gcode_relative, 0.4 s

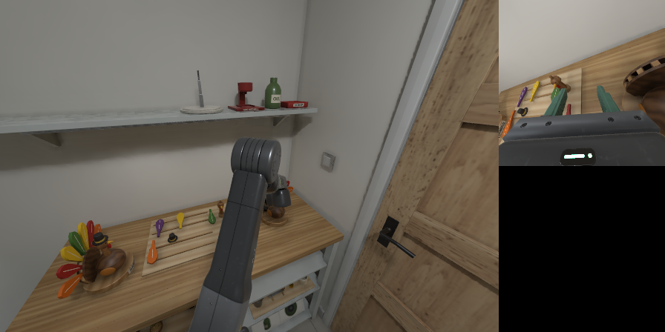R 594 -325 1021, 81 27 -52, 6 -92 -38, 58. Base. Camera -83 -37 1569, 84 -34 -42, -37 -93 0

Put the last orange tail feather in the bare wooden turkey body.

G91 G1 X1.9 Y114.3 Z-22.6 A-1.5 B16.1 C5.6 S57.8
